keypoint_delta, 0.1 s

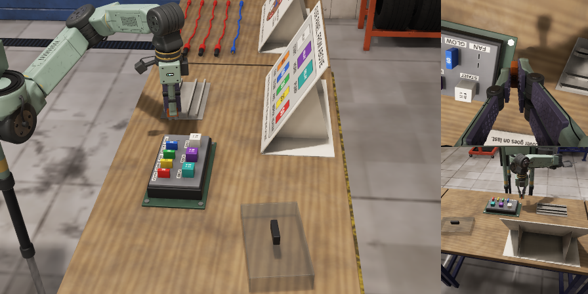R -140 768 1272, 0 100 0, -12 0 99, 8. Base. Camera 1757, -1 58 82, 100 2 0

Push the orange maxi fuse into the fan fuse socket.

R502500481497500508504500493
